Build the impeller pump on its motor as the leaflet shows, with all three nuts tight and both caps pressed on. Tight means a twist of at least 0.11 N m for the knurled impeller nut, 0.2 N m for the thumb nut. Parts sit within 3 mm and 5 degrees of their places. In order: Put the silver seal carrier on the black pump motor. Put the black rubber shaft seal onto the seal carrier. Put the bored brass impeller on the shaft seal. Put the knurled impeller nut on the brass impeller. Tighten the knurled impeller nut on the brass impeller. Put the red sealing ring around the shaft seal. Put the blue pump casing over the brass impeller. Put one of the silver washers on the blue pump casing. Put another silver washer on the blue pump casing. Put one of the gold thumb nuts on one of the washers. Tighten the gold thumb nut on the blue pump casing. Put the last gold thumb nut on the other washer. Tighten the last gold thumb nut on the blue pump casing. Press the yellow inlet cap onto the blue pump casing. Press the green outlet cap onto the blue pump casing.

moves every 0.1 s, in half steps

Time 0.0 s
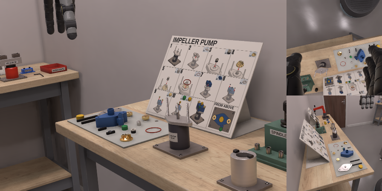C514 R445529572500600500471500596152t500408676i530590678m500590678r470590678e356391597

hold
B505500500
B518500500
B534500500
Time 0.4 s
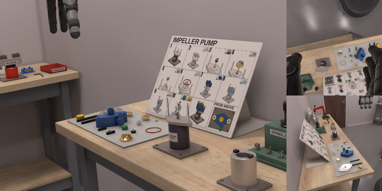C514 R449529573501600500471500596152t500408676i530590678m500590678r470590678e358391598

B546500500
B550500500
B546500500
B535500500
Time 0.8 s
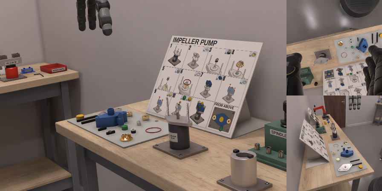C514 R469530579500600500471500596152t500408676i530590678m500590678r470590678e377391603

B520500500
hold
hold
hold
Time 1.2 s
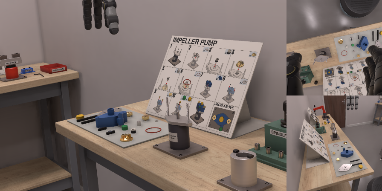C514 R471529580500600500471500596152t500408676i530590678m500590678r470590678e382391605

hold
hold
hold
hold
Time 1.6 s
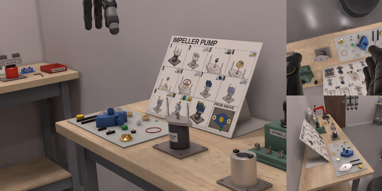C514 R472529580500600500471500596152t500408676i530590678m500590678r470590678e382391605

hold
R513514511502498498500
R528528523502494496500
R544544536503490492500
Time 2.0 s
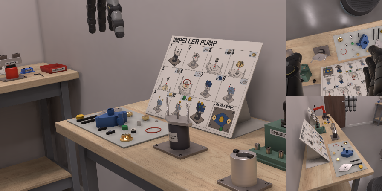C514 R476533583502600501468500595152t500408676i530590678m500590678r470590678e384393604

R552552543505488489500
R555556547505488489500
R557558547505488489500
R557562549505488487500
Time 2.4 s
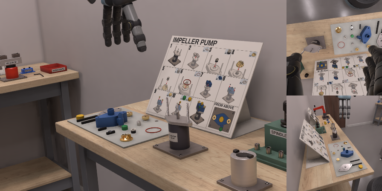C514 R487545593508600505460499592152t500408676i530590678m500590678r470590678e394399600

R555560549505488487500
R555558549505488487500
R557558547505488487500
R557556547505488487500
